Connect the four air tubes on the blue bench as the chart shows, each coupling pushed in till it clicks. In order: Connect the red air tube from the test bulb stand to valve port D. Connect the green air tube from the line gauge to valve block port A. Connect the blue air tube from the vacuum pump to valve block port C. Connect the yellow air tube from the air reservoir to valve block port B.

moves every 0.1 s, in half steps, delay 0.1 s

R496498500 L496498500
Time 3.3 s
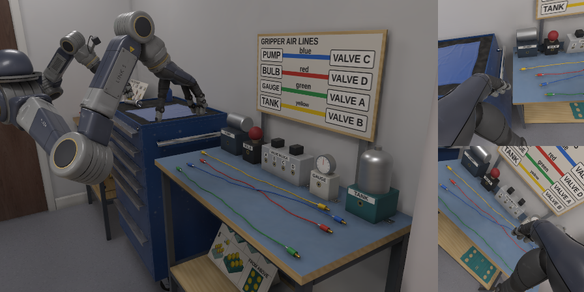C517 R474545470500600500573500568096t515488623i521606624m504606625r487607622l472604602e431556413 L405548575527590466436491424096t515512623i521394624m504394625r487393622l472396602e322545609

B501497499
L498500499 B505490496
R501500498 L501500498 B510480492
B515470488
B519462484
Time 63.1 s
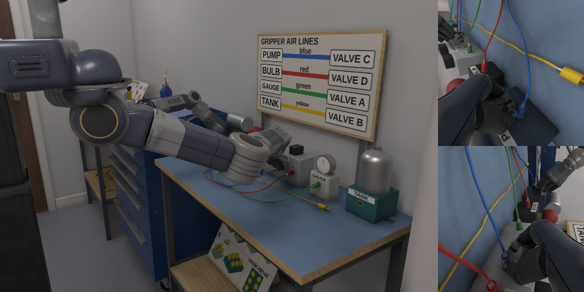C517 R553610537557571542442500581000t516536623i516558626m507545563r490543556l478542551e513561425 L507608617552568552456469585000t513454621i516440625m506456574r490460566l478461559e415569565

R500498500500498500500 L499500502500502500500t503500500i501507498m500500499
Lt505484492i504523491m500500497r500500497l501500498
Lt507471482i507535481
Lt507468480i508535479m500500497r500500497l501500497
Lt507470482i507532481m500500497r500500497l501500497
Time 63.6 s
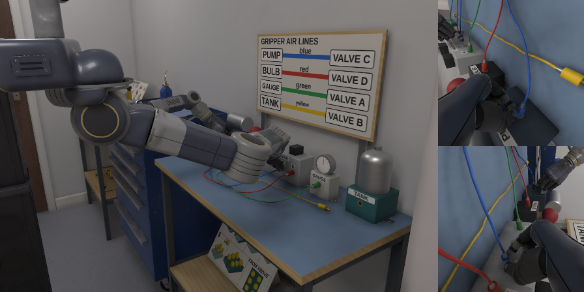C517 R553610537558571541442500582000t514536623i516557626m507545563r490543556l478542551e514560425 L507608617552568552456469584000t513453622i516445624m507456573r490460565l479461559e414570565

Rt502525489i505472486 L501500498t507473484i506529483l500500498
R500500500t500506498i501493498 Lt506487493i504518491m500501500r500499500l501500500
R502500501t500499500i500501500 Lt504509501i500499499m500501503r500500502l500500502
Rt500498500i499502500 L502500501t503522503i499488501m500501504r500499504l500501503
R498496499t500497500i500503500 L498496499i499487502m500500502r500500502l500500502
R490482494t500495500i499505499m500500501r500499501l500500501 L488478493t500517503m500500502r500500502l500500502
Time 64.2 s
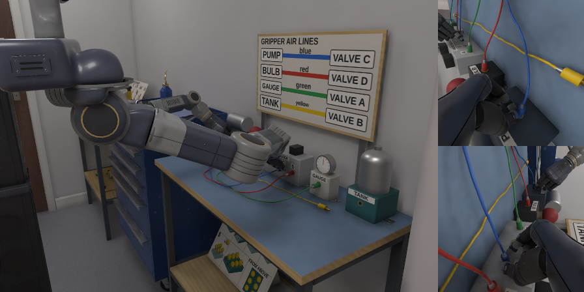C517 R554610537558571541442500582004t514534624i516560626m507545563r490543556l478542551e514560425 L507609617552568552456469584000t515459622i516443624m507457572r490460564l479461557e414569565

R479464488502504501500t500491500i499509499m500500502r500498504l500499504 L479466488500496500500t499511501
R469454481501514503500t500494501i499507500m500499507r500499503l501497504 L479468485499482497500t499504500
R462452477500522507500t501497501i500504500m500499504r500499506l500499504e520442475 L482474484499470495500t500499500
R461458476501528510500m500497505r500499505e510468476 L486478485498466492500t500498500
R466468475501532510500m499499504r500500504l500500502e500502477 L489480487498466492500
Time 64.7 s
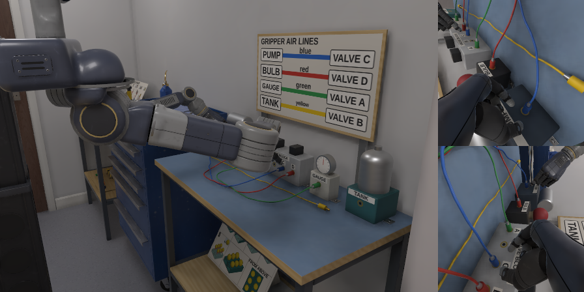C517 R548601534560572536450498587016t514525624i515568626m507544568r490541560l478539555e517551419 L503602615546567558445471578016t515476624i515433626m507457574r490460566l479461559e407574564

R484478465501532510500r500500502l501500502e496520476 L489482487498466492500
R502486454503534511500r500500502e495522474 L489484487500464493500
R513494452503534511500i500499500m500501502l500500502 L488484486499464495500
R519498453501532510500l500500502 L486486485497464493500
R522500455501532510500 L487486487498464492500
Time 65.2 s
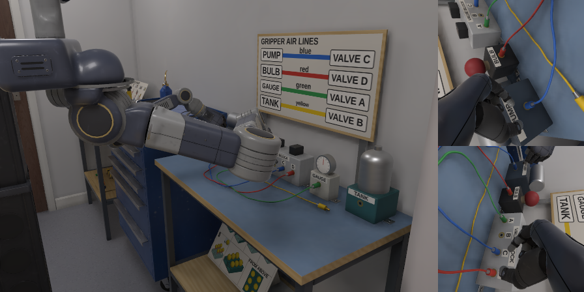C517 R545596523560578518479493598015t515526625i515569625m506543572r490541565l478540558e517554411 L499597612529566569420477556015t515474624i515433626m507457574r490460566l479461559e402582560

R523502458501534510500m500501501r500500501 L486488489500464493500
R524502461501534510500l501499501 L486494489500464493500
R524504461499532509500 L485498491498464492500
R527504460499532509500e499502495 L487506494498464492500
R527504460501532510500 L489514498499464495500
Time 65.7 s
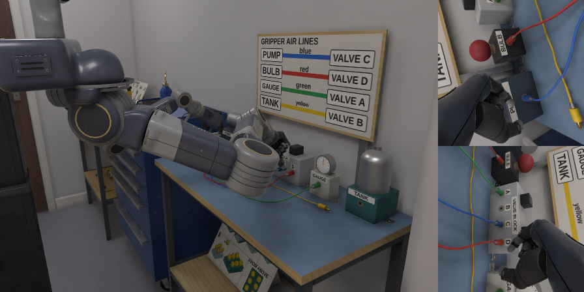C517 R552597511556583501511492599015t515526625i515568625m506544574r490541566l479539560e515559407 L495595610509566575405484525015t515474624i515433626m507457574r490460566l479461559e402588554

R527506460502532508500 L491516499499464495500
R527508463500532507500 L493516500500464493500
R530508462499532509500 L491518499500464493500
R533510461501532510500 L489518498498464492500
R534514462501532510500 L489516498498464492500
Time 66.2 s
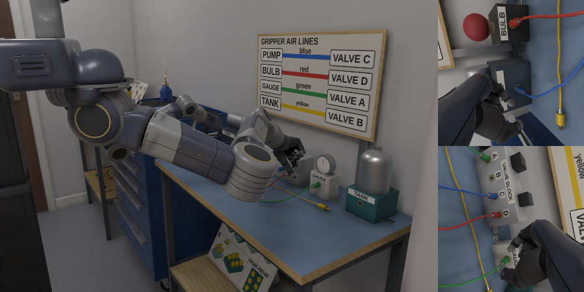C517 R560599500546588485542493591015t515526625i515568625m506544574r490541566l479539560e514561406 L492600610487567573401491491015t515474624i515433626m507457574r490460566l479461559e405591549

R535516461501532510500e500500507 L488516497500464493500
R538518464501532510500e503496511 L489516496500464493500
R540518465500532507500 L487516494500466493500
R535518470500528507500 L486516496497466493500
R529516475501520505500 L485516498497466493500
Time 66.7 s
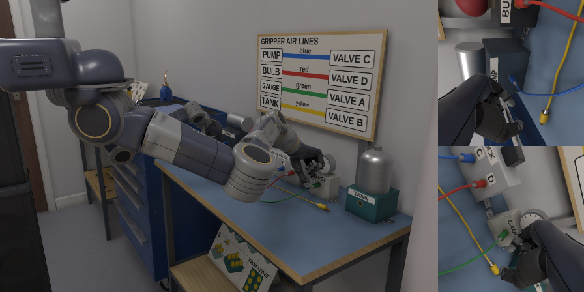C517 R570604489531592475568498573015t515526625i515568625m506544574r490541566l479539560e514562407 L488605609469569565409498458015t515474624i515433626m507457574r490460566l479461559e410593545

R515508486501512503500 L490508497500478496500
hold
hold
hold
hold
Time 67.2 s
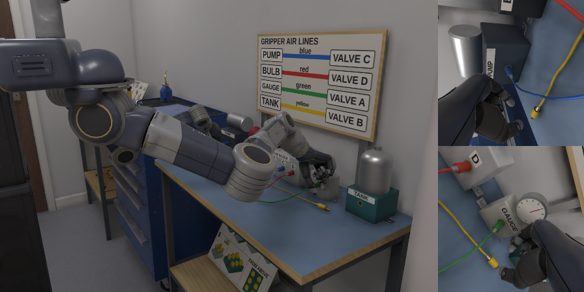C517 R574607486525593472575499566015t515526625i515568625m506544574r490541566l479539560e514562409 L486608609461571558417500444015t515474624i515433626m507457574r490460566l479461559e413593544

hold
L497500501
hold
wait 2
R503512495500502500500
R508524491500506500500
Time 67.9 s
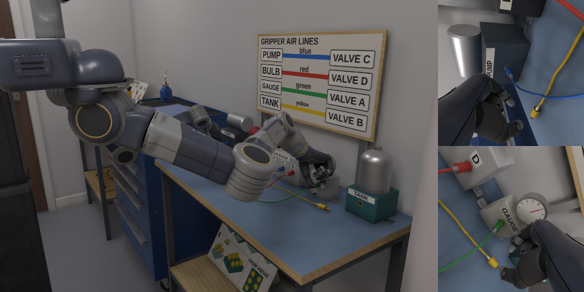C517 R574607486525593472575499566015t515526625i515568625m506544574r490541566l479539560e514562409 L486608609461571558417500444015t515474624i515433626m507457574r490460566l479461559e413593544

R508532491500510500500
R507536492500512500500
R506534494
R503528495
R499522497 L498498499
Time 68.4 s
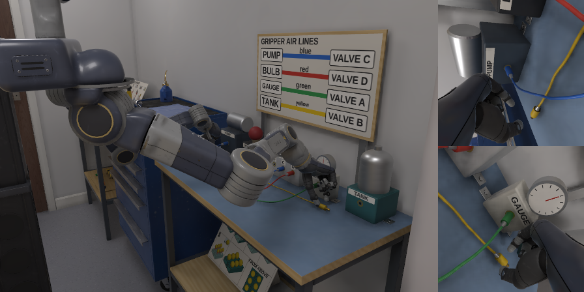C517 R576616484523593470580500560015t515526625i515568625m506544574r490541566l479539560e512566411 L486608609461571558417500444015t515474624i515433626m507457574r490460566l479461559e413593544

R498516499e500500504
R498508499
R498500499
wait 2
Rt500506500i500495500
R497500501
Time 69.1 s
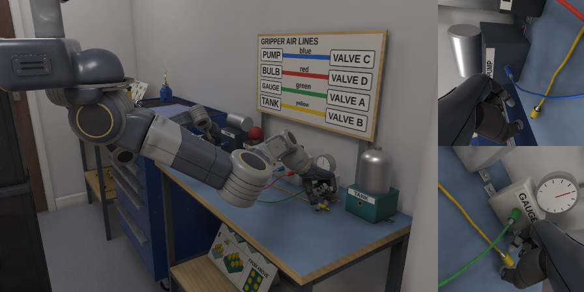C517 R576619484523593470580500560015t515526625i515568625m506544574r490541566l479539560e512566411 L486608609461571558417500444015t515474624i515433626m507457574r490460566l479461559e413592544

Rt500506500i500495500
Rt500505500i500494500
Rt500505500i500494500
Rt501505500i501493500
Rt501501500
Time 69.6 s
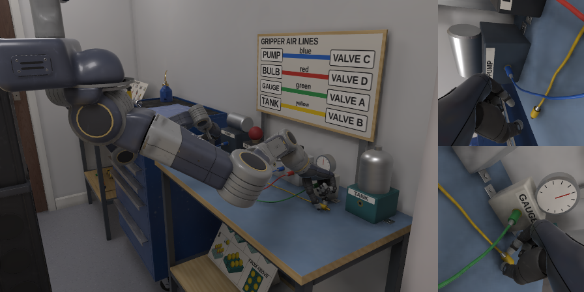C517 R576619484523593470580500560004t515533625i515562626m506544574r490541566l479539560e512567411 L486608609461571558417500444015t515474624i515433626m507457574r490460566l479461559e413592544

Rt501505498i501493498r500500499l500500499
R490500494t501509497i502490496m500500497r500500497l500500498
R481498489t501513496i502487495l501500497
R471498482i502488496m500500497r500500497
R464498478t501509497i501492497m500500497r500500497l501501497
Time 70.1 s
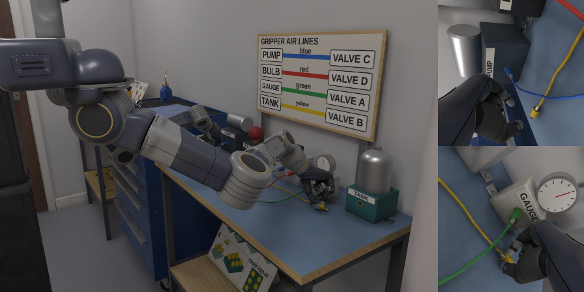C517 R574619483523593470580500560002t515534625i516559626m506544572r490540564l479539558e511567409 L486608609461571558417500444015t515474624i515433626m507457574r490460566l479461559e413592544

R463500480t501506498i501495498m500500497r500500497
R468500483t500504499i500496499m500500498l500500499
R481500489t500502500i500498500m500500501r500500501l500499501
Rt500499500i500500501m500500502
Rt500498500i500501500
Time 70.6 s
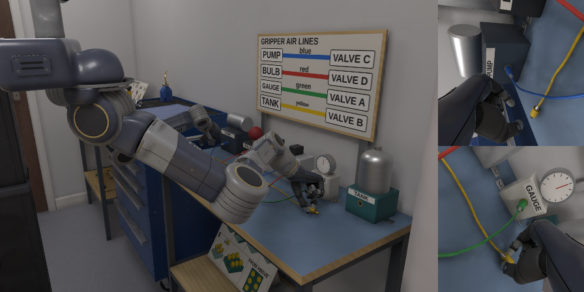C517 R567619479523593470580499560003t515534625i515560626m506544569r490540561l479539555e509571403 L486608609461571558417500444015t515474624i515433626m507457574r490460566l479461559e413592544

Rt500497500i500503499r500500501
Rt500496500i499504499
R498500499t500493500i499509500m500500502r500500502l500500502
Rt500492500i499508500r500500502
Rt501493500i500506500r500500502
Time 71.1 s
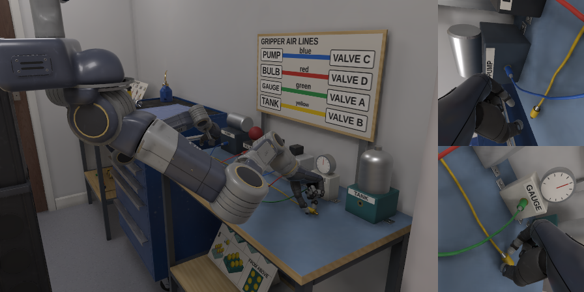C517 R567619479523593470580500560010t514530624i515564625m506544571r490540563l479539557e509571403 L486608609461571558417500444015t515474624i515433626m507457574r490460566l479461559e413592544

Rm500499501r500500502l500500501
R498498499498500499500i500499500m500499501l500500501
R496490502489500491500i500499500e511486516
R495480504478500482500t500504499i500497499
R493478508473500479500t501510498i501493498m500500498r500500498l500501499
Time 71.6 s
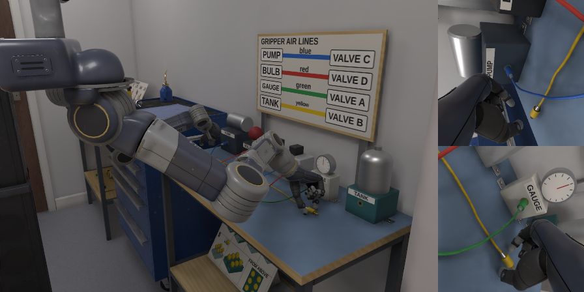C517 R566619479525591467580500560018t515523624i515569625m507543574r490540566l479539559e510570404 L486608609461571558417500444015t515474624i515433626m507457574r490460566l479461559e413593544

R490478508471500478500t500502500i500499500m500500501r499500500l500500501
R490480508470500480500t500501500i500499500m500500501l501500500
R492480509474500482500t500504499i500495499m500500499r500500498l501500499 L498498499
R494486506484500488500t500498501i500502501m500500501r501500500l501500500
Rl500500501
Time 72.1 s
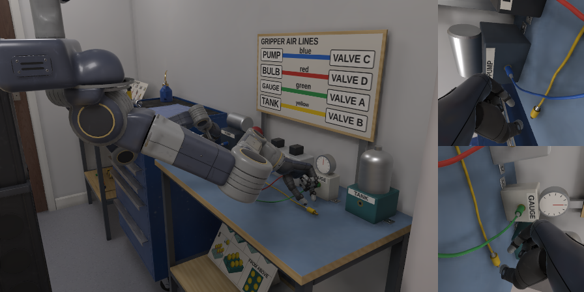C517 R565612480541573445580500560010t515529623i516564624m507543573r490540565l479539559e512565415 L486608609461571558417500444015t515474624i515433626m507457574r490460566l479461559e413593544

Rr500500502
hold
R499500497 L498500499e499494506
R500508496500504500500 L495510504
R504516493500508500500 L492522509
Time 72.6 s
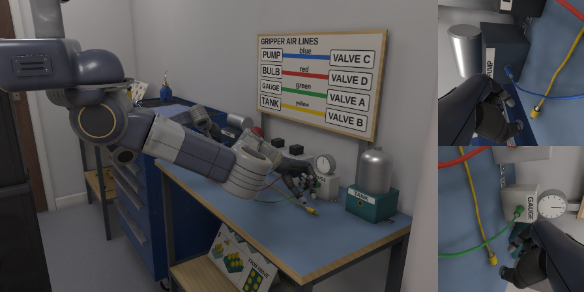C517 R565612481543571443580500560014t515526625i516568626m507543575r490540566l479539560e513565416 L486608609461571558417500444015t515474624i515433626m507457574r490460566l479461559e412592545

R503520495503510499500 L492532509
R502522497503510499500 L492536509
R499522497500506500500 L494534506
R499518497 L495528504
R499514497e501500505 L497522501
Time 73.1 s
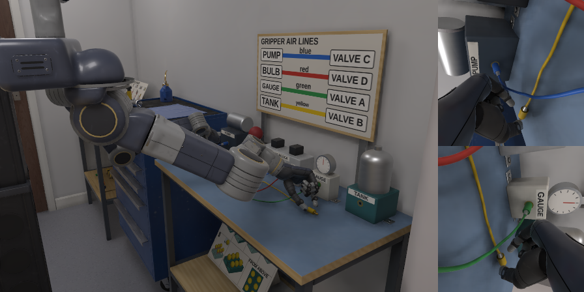C517 R566618479538571441584500554014t515526625i516568626m507543575r490540566l479539560e511567419 L485616612461571558417500444015t515474624i515433626m507457574r490460566l479461559e410594543

R499510497 L498516499
L497510498
hold
Ri499500500 L498500499i499499499
hold
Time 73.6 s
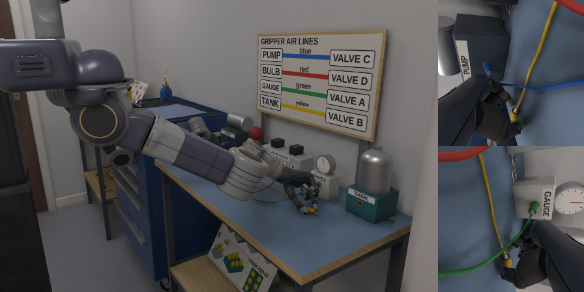C517 R566620479538571441584500554015t515526625i515568626m507543575r490540566l479539560e511567419 L484620612461571558417500444015t515474624i515432626m507457574r490460566l479461559e410595542

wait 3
Rt501499500e493512503 Lt501500500
Re481532500 Li500499501
Rt501499499e473544502
R498500499e468548506
Re467546508 Lt501500500
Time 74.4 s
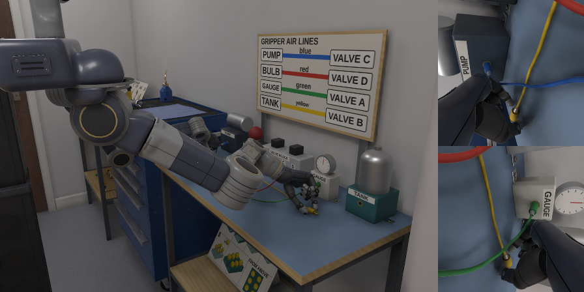C517 R566620479538571441584500554015t515526624i515568626m507543575r490540566l479539560e508573419 L484620612461571558417500444015t515474624i515432626m507457574r490460566l479461559e410595542

Re466542510
R498498499e464540513
Rt501500501i501500500e465538516
Re466534517 Li500501500
Rt500501501e465530519 Lt502500500
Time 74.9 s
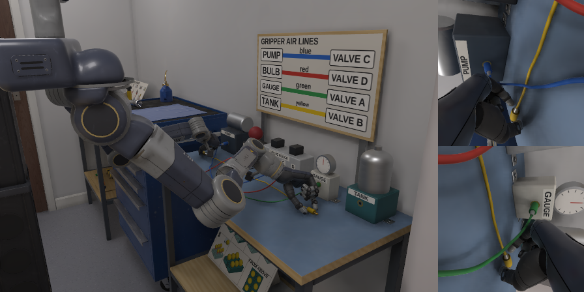C517 R566620479538571441584500554016t515525624i515568626m507543575r490540566l479539560e498585422 L484620612461571558417500444015t515474624i515432626m507457574r490460566l479461559e410595542

Re464526520
Re466524521
Ri499500500e465522523 Lt501499500
Re467520524 Li500500499
Rt500506500i500494500e470514522 Lt501495500i501506500
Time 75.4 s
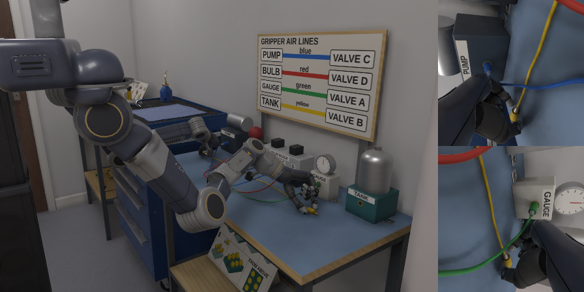C517 R566620479538571441584500554015t515526625i515568626m507543575r490540566l479539560e488593427 L484620612461571558417500444015t515474624i515432626m507457574r490460566l479461559e410595542

R498500499 L498500499t500495500i500505500
R497502501t500506500i500493500 Lt500495500
Rt501506500i501493500 L498502499t500496500i500506500
Rt501506500i501493500 Lt501496500i501506500
Rt500506499i501491499 Lt501496500i501507500
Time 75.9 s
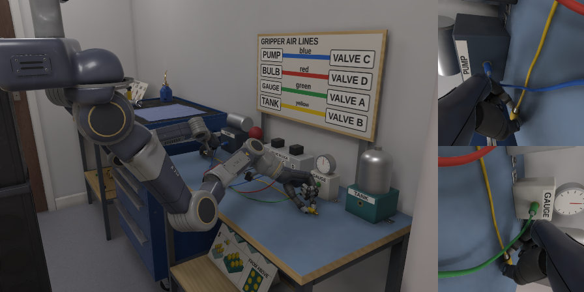C517 R566620480538571441584500554006t514532625i515563626m507543575r490540566l479539560e484595430 L484620612461571558417500444008t515470624i515437626m507457574r490460566l479461559e410594542

Ri501492497m500500499r500500499 Lt500496500i501508499
Rt501511496i502486495m500500497r500500497l500500498 Lt500498500i501506499
Rt502517493i503481492l501500497 Lt501491497i502513496m500500499r500500499l500500499
Rt502519493i503481493m500500497r500500497 Lt501483495i503519493m500500497r500500497l500500497
R498498496m500500497r500500497l501501497 L497498498t502481493i504522491
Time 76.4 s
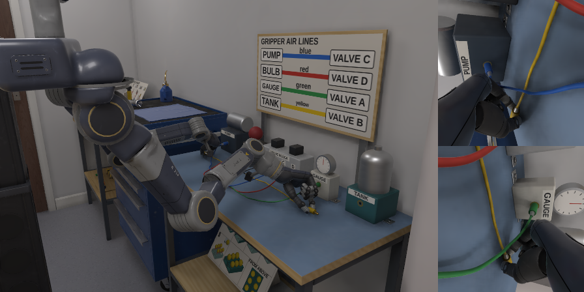C517 R566620480538571441584499554002t515535625i516559626m507543572r490540564l479539558e484595430 L484620612461571559417501444003t515467625i515441627m507457574r490460565l479461559e410594542

R496484495m500500497r500500497 L493482496499502502500i504521492m500500497r500500497l501499497
R490466494499494502500t502516495i503483494m500500497r500500497l500500498 L488460488500506500500m500500497r500500497l501499498
R478448487497482501500t502511497i502489497m500500497r500500497l500500498 L477440472500514500500t501487496i502516495m500500497l501499498
R465442477495474501500t501509497i501490497m500500497l500500498 L464430455500524500500t501492498i499511496m500500497r500500497l500500498
R458446470492470502500t501510497m500500497r500501498l500501498 L455430440500532500500t502491498i500512496m500500497l500500498
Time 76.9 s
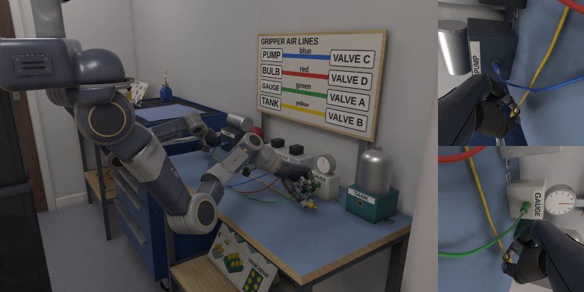C517 R564613479542570442581501559002t515535624i516559626m507544568r490540560l479539554e483596427 L482613609464571560414500449001t514465624i518442627m507457569r490460561l479460555e407596541

R451452468492468502500t501512497i502487496m500500497r500501498l500501498 L452436429500536500500t502488497i502514495m500500497r500499497l500500498e449526469
R451458468492466502500t501514496i502486495 L460446420500538500500t502485496i503515495m500500497l500499498
R454462468492466502500t502516495i503484494m500501498r499501499l500501499 L473456413499538502500t501483495i502517494m500500497
R457464462492468502500t502517494i503483494r499501499l500501499 L488468408501538503500t502482494i503518493m500499498r499499499l500499499
R458468458492468502500t502519493i503481493 L503478406501538503500t502481493i503520492r499499499l500499499
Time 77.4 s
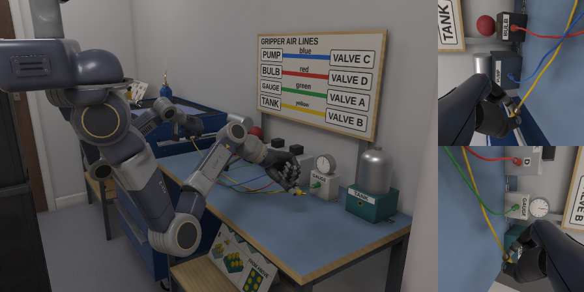C517 R553601472556568452561506579002t515534625i516559626m507544564r490541557l478541552e474603417 L472598592485571568403501477002t515466625i516442626m507457565r491459557l479459552e394603531

R463474452492466502500r500501499 L515488406500538500500m500499499
R471480447492466502500r500502499 L522494410498538499500r500499499
R484486441491468504500 L527498413499538502500
R495494439491468504500 L530500415499538502500
R514504443492466502500 L535504418498536499500t501486496i503515495
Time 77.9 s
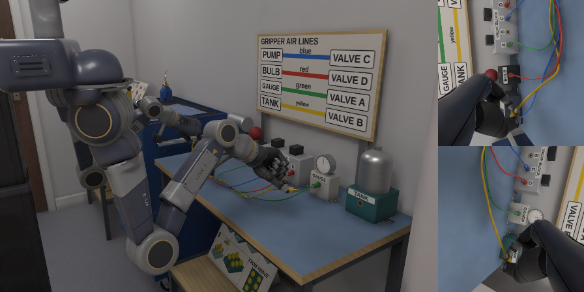C517 R543594458569565468529515594002t515535624i515559626m507545563r490543556l478542551e463606411 L477593565512571570401500517002t514466625i516442626m507455563r490458556l478458551e391606522

R529512452493466500500t501513496i502486495m500500499 L540506422500536500500t501491497i502510496
R544516470492468502500t501508498i502490497 L547508426500538500500t501490497
R553520490492468502500 L555512433498538499500i501511497e511490532
R556522504492466502500t501509497m500500501 L565514443498538499500t501488497i501511497e519486546
R555522510492466502500 L572518455500538500500
